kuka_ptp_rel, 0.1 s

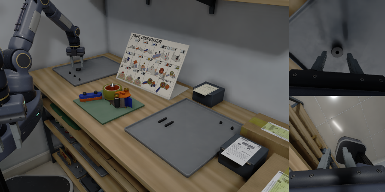R joints -67 17 -104 103 0 69 34, 336 -399 231, 0 0 -100, -94 -34 0, 30. L joints 61 24 -9 90 -4 48 24, 220 633 46, 0 0 -100, 100 1 0, 51. Torso joints 480. Base. Camera 664 -846 607, 0 88 -47, 100 0 0

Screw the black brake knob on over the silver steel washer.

L: PTP_REL {A1 -0.02, A2 0.23, A3 0.00, A4 -0.18, A5 0.02, A6 -0.04, A7 0.03}
